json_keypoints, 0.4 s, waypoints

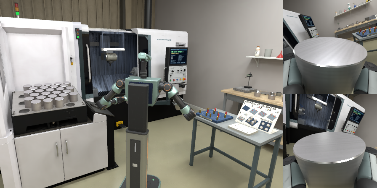R 559 -286 276, 85 53 2, 49 -80 36, 77, tips 0 -51 144, 12 44 146, -12 43 146. L 561 281 278, 85 -53 2, -48 -79 -37, 77, tips 0 51 145, 12 -44 146, -12 -43 146. Base. Camera -1675 -504 926, 93 28 -25, 29 -96 2
{"right": {"points": [457.5, -349.8, 274.1, 535.5, -247.6, 258.7, 583.1, -324.8, 293.3], "thumb": [0.0, -50.6, 144.2], "index": [11.5, 43.7, 145.7], "middle": [-11.5, 43.3, 145.8]}, "left": {"points": [459.0, 344.5, 276.1, 537.4, 242.7, 260.2, 584.4, 319.7, 296.2], "thumb": [0.0, 50.8, 144.6], "index": [11.5, -43.5, 145.7], "middle": [-11.5, -43.2, 145.6]}, "base": [0.0, 0.0, 0.000]}

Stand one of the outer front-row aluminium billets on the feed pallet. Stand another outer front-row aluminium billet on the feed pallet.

{"right": {"points": [451.9, -348.5, 283.1, 533.1, -252.2, 267.9, 573.9, -317.0, 298.2], "thumb": [0.0, -13.1, 139.4], "index": [11.5, 19.8, 143.5], "middle": [-11.5, 19.5, 143.5]}, "left": {"points": [452.6, 346.3, 284.5, 534.2, 250.4, 269.0, 574.6, 315.1, 300.0], "thumb": [0.0, 13.5, 139.5], "index": [11.5, -19.8, 143.5], "middle": [-11.5, -19.7, 143.5]}, "base": [37.7, -59.8, -0.097]}
